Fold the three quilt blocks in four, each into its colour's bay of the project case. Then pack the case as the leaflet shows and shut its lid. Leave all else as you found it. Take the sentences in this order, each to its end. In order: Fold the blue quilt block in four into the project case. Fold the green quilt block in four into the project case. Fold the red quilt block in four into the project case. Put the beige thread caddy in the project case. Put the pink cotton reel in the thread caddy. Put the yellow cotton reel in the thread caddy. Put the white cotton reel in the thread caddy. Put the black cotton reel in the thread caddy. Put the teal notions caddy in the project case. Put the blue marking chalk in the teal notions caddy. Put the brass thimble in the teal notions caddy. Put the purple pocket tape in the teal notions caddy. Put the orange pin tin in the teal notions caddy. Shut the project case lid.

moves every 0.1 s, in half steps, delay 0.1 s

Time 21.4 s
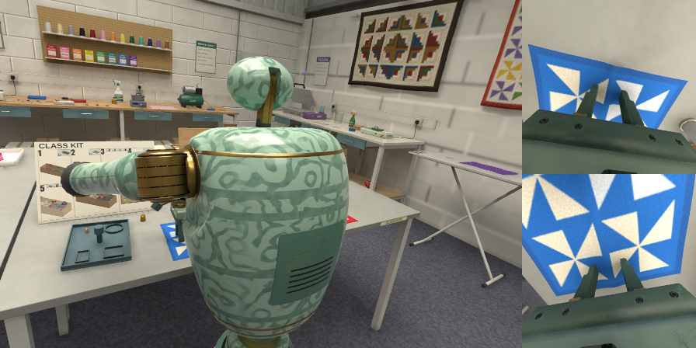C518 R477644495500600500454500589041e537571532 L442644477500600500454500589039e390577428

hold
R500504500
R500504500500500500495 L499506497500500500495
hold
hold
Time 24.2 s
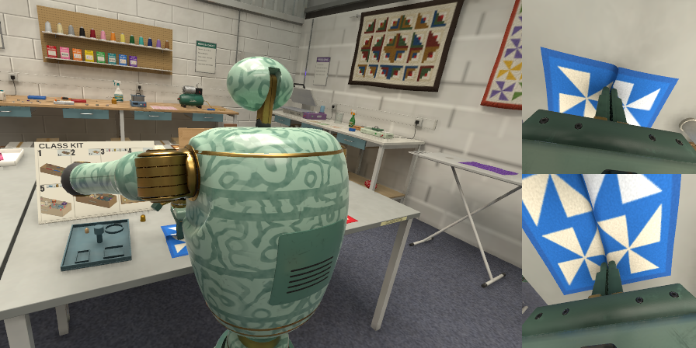C518 R477644495500600500454500589002e537571531 L442644476500600500454500589002e390576428

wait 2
R502496501 L500496500
R502484501 L500486500
R500468500 L500470500
R499456502 L499458502
R496452509498500499500 L496454507
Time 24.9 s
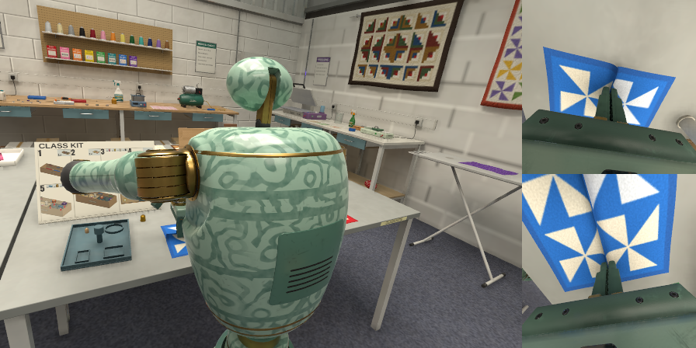C518 R477641495500600500454500589002e537568532 L442641477500600500454500589002e389574429

R493454514 L493454514
R491456518 L491454518
R490458519 L490456519
R489460521 L489460521
R489464524 L489464524
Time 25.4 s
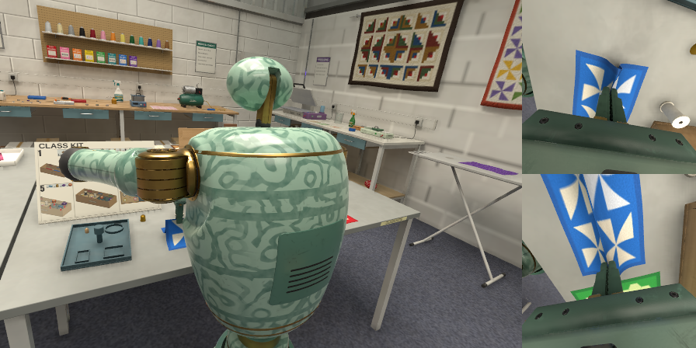C518 R475629499500600499453501589002e538560533 L440629480500600500454500589002e389566430

R488468526 L487466527
R484468528 L487470527
R483472530 L485474531
R482474534 L484476532
R481478536 L481476536
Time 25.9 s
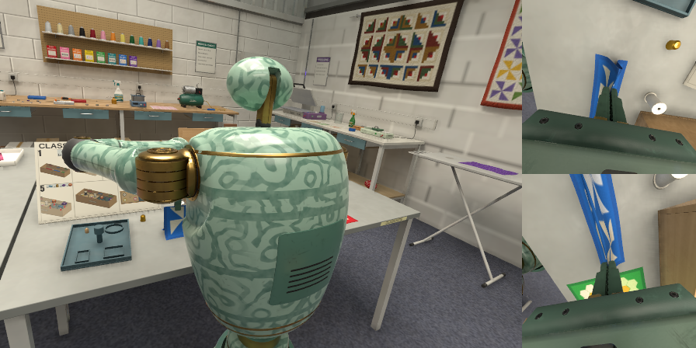C518 R471620506500600499453501589002e538554533 L437621488500600500454500589002e389560433

R480480537 L480478537500498500500
R485484531 L484484532
R489488524 L487490523
R495494511 L494494513
hold
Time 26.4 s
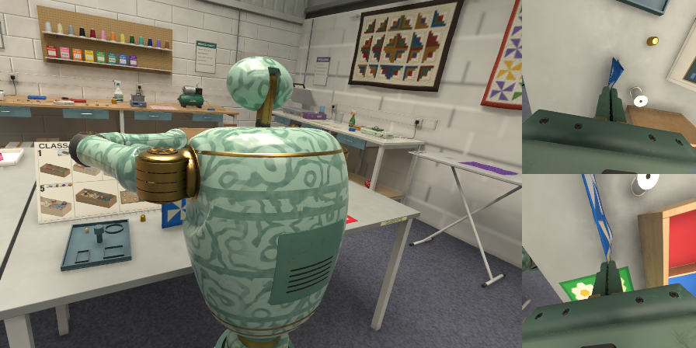C518 R467616515500600499454501589002e537552533 L432616496500600499453501588002e392558437

hold
hold
hold
hold
hold
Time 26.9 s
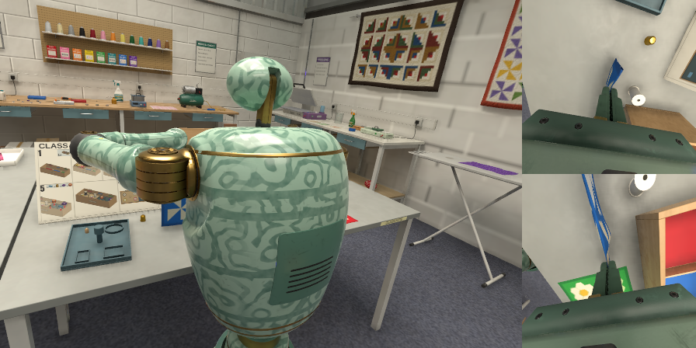C518 R467615516500600499454501589002e537552533 L432616497500600500453500588002e392558437

R500498500
hold
hold
hold
hold
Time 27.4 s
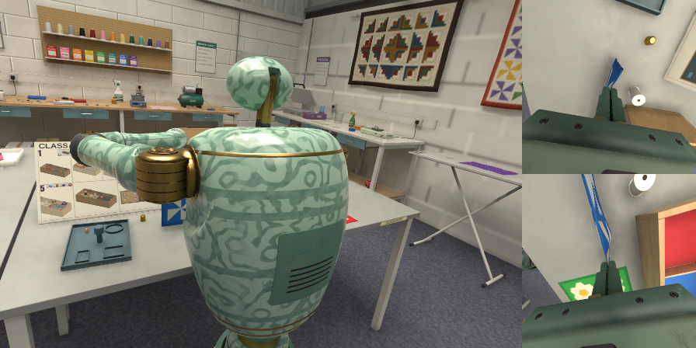C518 R467615516500600499454501589002e537552533 L432616497500600500453500588002e392558437

hold
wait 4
Re497488498
Re495466497
Re492452495
R501500498e491450492
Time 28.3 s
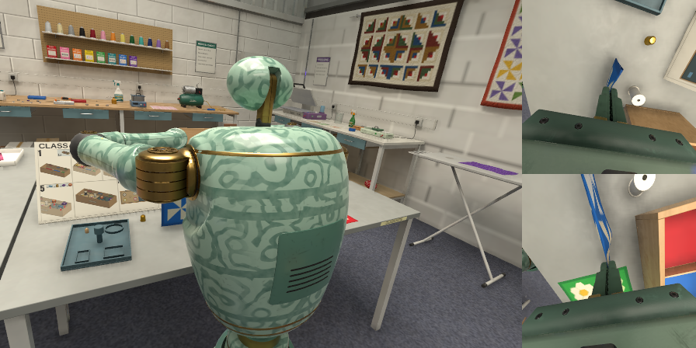C518 R467615516500600499454501589002e536549533 L432616497500600500453500588002e392558437

R503500495502500501500 L502500494503500499500
R508500488503500502500 L506502487504502501500
R510506481508500503500 L510506481505502503500
R511508479509502504500 L513506477508500505500
R514510475509500504500 L512510474509500504500
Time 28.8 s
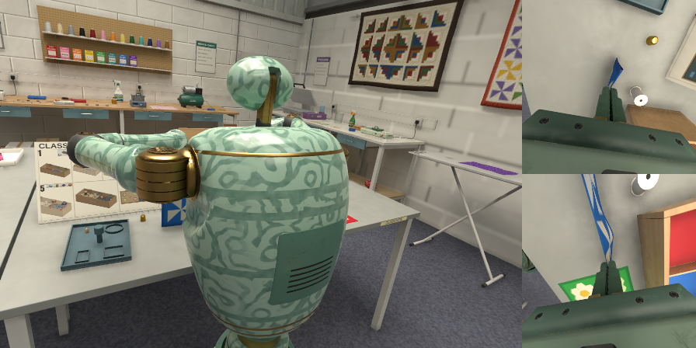C518 R468616513499600502454497589002e536542532 L433616495499600502454498589002e391558435

R512512474508500505500 L512512474508500503500
R511516476508500505500 L514514475507500504500
R511518479508500503500 L513518477507500504500
R511518479508500503500 L511520479507500504500
R511520479507500504500 L510520481509500504500
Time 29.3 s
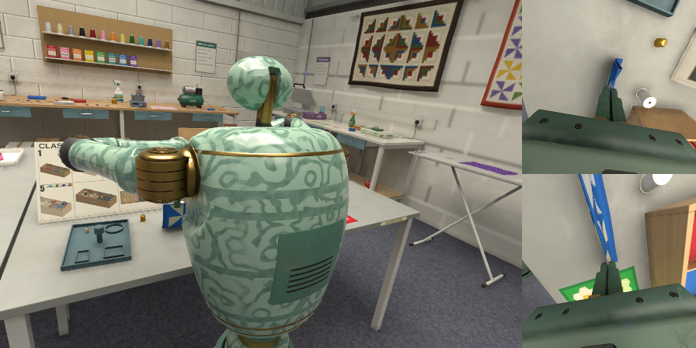C518 R471620507495599510454488588002e535542532 L436620489495599510454489588002e388560431

R510522481507500504500e494516501 L510522481509500504500
R510522481507500504500 L510524481507500504500
R510524481509500504500 L510524481507500504500
R510524481509500504500 L510524481507500504500
R511522479507500504500 L511524479509500504500
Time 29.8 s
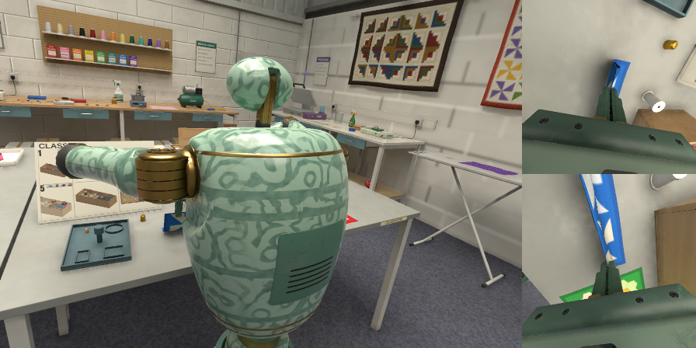C518 R474626502491598517455481587002e533545532 L439626484491598517455481587002e387565429

R511522479507500504500 L510522481509500504500
R512522479509500504500 L510522481507500504500
R511522479509500504500 L510520481507500504500
R511520479507500504500 L511520479508500505500e502526489
R510520481507500504500 L511520479508500505500e502528489
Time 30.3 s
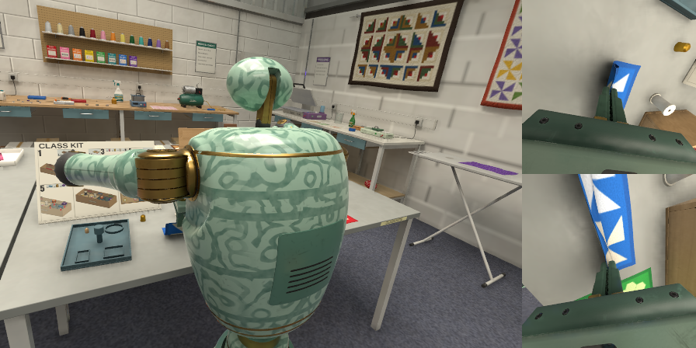C518 R476632497488596525456472585002e528548530 L441633479488596524455473585002e387570427

R512520479509500504500 L512518479508500503500e503524492
R511520479509500504500 L510520478508500503500e502520494
R510520478508500505500 L510520478508500505500e503520495
R511520479507500504500 L511518479508500505500
R512520479508500503500 L513518480507500504500
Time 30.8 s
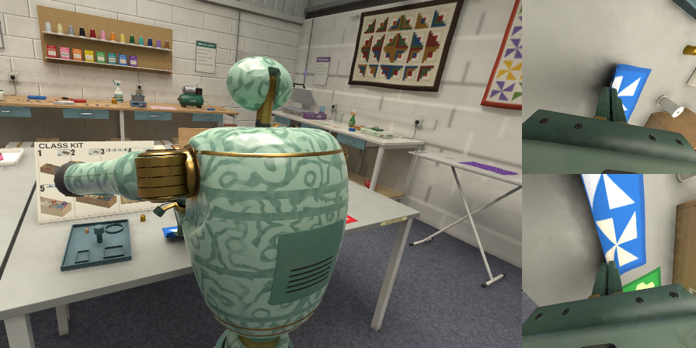C518 R479638491484593532457464583002e522552528 L444638473484594531456465583002e388576425

R512520479508500503500e464510481 L512518479508500503500
R509516482507500504500e464500479 L508516481508500503500
R506510487505500503500e470494480 L507512486505500503500
R504506493e482494488
R504502498e493498496
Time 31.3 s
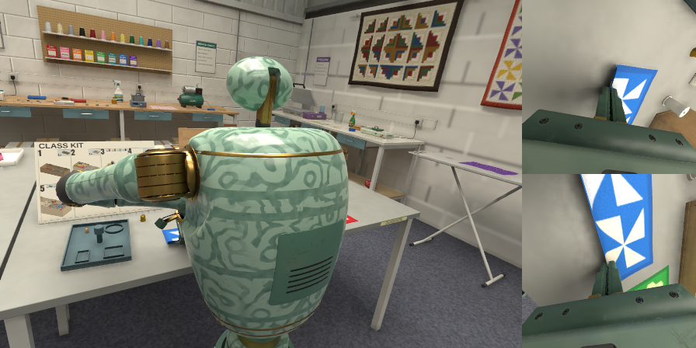C518 R482643487481591537459458581002e514554523 L447643468481591537458458580002e390582424

L500500500
hold
hold
hold
Re490490493
Re472462477
